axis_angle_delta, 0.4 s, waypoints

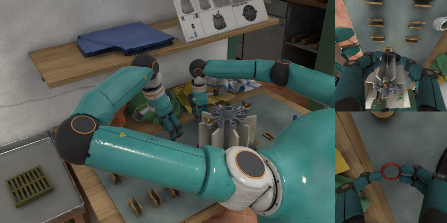R 621 -52 28, 0 0 -100, -98 18 0, 35, tips 0 -27 129, 12 26 130, -12 24 131. L 425 199 197, 0 -25 -97, 100 -1 0, 40, tips 0 29 146, 12 -28 146, -12 -28 146. Base. Camera -257 574 753, 74 -41 -53, -51 -86 -6

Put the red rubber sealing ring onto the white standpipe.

right position: -0.5 -0.9 1.8; rotation: 0.03 -1.00 0.01 2.8; gripper: 2.0; thumb: 0.0 0.2 -0.1; index: 0.0 -0.2 -0.1; middle: 0.0 -0.2 0.0
left position: 0.0 0.0 0.0; thumb: 0.0 0.0 0.0; index: 0.0 0.0 0.0; middle: 0.0 0.0 0.0
